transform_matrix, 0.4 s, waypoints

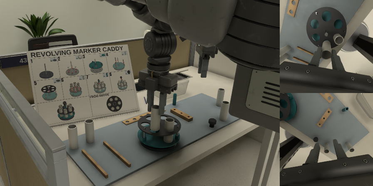R 450 -270 955, -1 0 -100, 70 -71 -1, 40. L 424 28 906, 0 0 -100, -98 -17 0, 29. Base. Camera -40 581 1268, 64 -66 -39, -71 -70 3
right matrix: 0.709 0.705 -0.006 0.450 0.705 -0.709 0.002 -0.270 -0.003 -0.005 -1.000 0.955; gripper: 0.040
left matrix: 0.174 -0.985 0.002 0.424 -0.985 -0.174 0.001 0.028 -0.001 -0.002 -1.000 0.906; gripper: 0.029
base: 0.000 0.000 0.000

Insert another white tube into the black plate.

right matrix: 0.710 0.705 -0.006 0.450 0.705 -0.710 0.002 -0.270 -0.003 -0.005 -1.000 0.955
left matrix: 0.189 -0.982 0.004 0.424 -0.982 -0.189 0.001 0.027 0.000 -0.004 -1.000 0.880; gripper: 0.021
base: 0.000 0.000 -0.001
